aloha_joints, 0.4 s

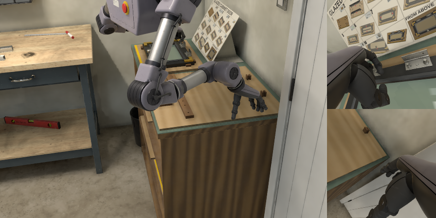R joints -42 14 136 0 -58 8, 257 -318 92, -1 -10 -100, 100 5 -2, 96, tips 15 -12 123, 26 105 124, 5 106 125, -16 106 122, -40 102 103. L joints -10 41 99 28 -48 16, 452 500 81, 5 4 -100, -99 -10 -5, 11, tips 16 -28 109, 22 -64 110, 5 -43 74, -11 -40 66, -27 -38 59. Torso joints 598. Base. Camera -613 -1240 843, 42 76 -51, 86 -50 -4
[-0.178, 0.715, 1.729, 0.493, -0.844, 0.279, 0.11, 0.016, -0.028, 0.109, 0.022, -0.064, 0.110, 0.005, -0.043, 0.074, -0.011, -0.040, 0.066, -0.027, -0.038, 0.059, -0.733, 0.244, 2.372, 0.001, -1.010, 0.142, 1.00, 0.015, -0.012, 0.123, 0.026, 0.105, 0.124, 0.005, 0.106, 0.125, -0.016, 0.106, 0.122, -0.040, 0.102, 0.103, 0.598, 0.000, 0.000, 0.000]

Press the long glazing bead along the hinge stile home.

[-0.039, 0.680, 1.566, 0.749, -0.881, -0.113, 0.11, 0.016, -0.028, 0.109, 0.022, -0.065, 0.110, 0.005, -0.043, 0.074, -0.011, -0.040, 0.066, -0.027, -0.038, 0.059, -0.735, 0.246, 2.372, 0.001, -1.009, 0.144, 1.00, 0.015, -0.012, 0.123, 0.026, 0.105, 0.124, 0.005, 0.106, 0.125, -0.016, 0.106, 0.122, -0.040, 0.102, 0.103, 0.598, 0.000, 0.000, 0.000]
